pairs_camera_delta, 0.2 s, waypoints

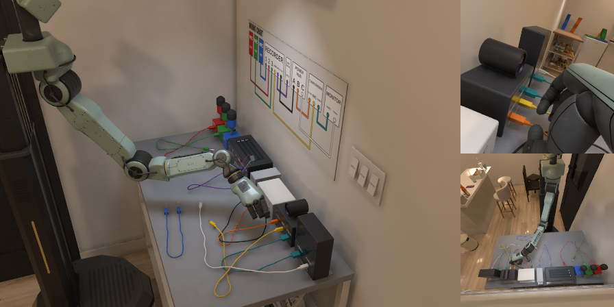R 128 232 1603, 43 82 38, 31 27 -91, 9, tips 22 36 128, 23 77 131, 8 52 89, -14 48 80. Base. Camera 1894, -1 -85 -52

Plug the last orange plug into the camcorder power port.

position x=-8 y=-6 z=+10 rotation rx=+1.4 ry=-7.9 rz=-2.5 grip=+1 thumb thumb_x=+0 thumb_y=+0 thumb_z=+0 index index_x=+0 index_y=+0 index_z=+0 middle middle_x=+0 middle_y=+0 middle_z=+0 ring ring_x=+0 ring_y=+0 ring_z=+0 | base forward=+0 left=+0 turn_left=+0.0
